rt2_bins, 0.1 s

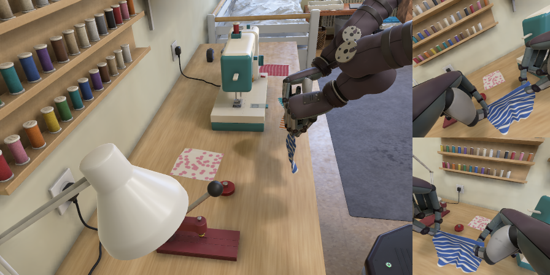R 624 -41 178, 17 49 -86, 98 -3 18, 0, tips 14 35 140, 15 45 142, 7 38 65, -9 37 58, -23 36 52. L 621 74 189, 17 -21 -96, -99 0 -17, 0, tips 14 -36 140, 15 -46 142, 7 -37 65, -9 -36 58, -23 -35 52. Camera 677 841 674, 20 -81 -55, -98 -19 -8

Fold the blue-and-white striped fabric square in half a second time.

0 128 128 128 128 128 128 254 128 128 128 128 128 128 128 128 128 128 128 128 128 128 128 128 128 128 128 128 128 255 128 128 128 128 128 128 128 128 128 128 128 128 128 128 128
